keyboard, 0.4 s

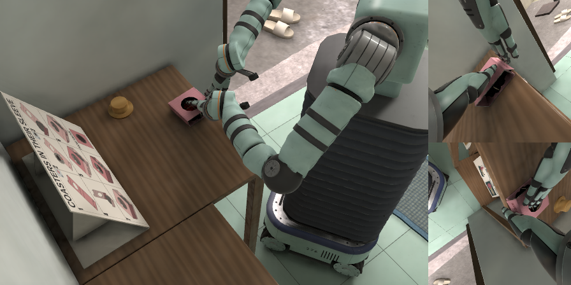R 25 1049 1023, 32 63 71, -71 65 -26, 26, tips 47 87 63, 22 121 81, 4 129 86. L -45 1095 884, -3 100 -1, 59 1 -81, 25, tips 46 -87 63, 22 -119 83, 3 -130 85. Base. Camera 1906, -2 80 59, 100 2 0

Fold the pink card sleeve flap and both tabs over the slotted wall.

R> a1 r3 s1 e1 middle 0 1 -1 L> f2 j1 x15 index 0 -3 -3 middle 0 1 1
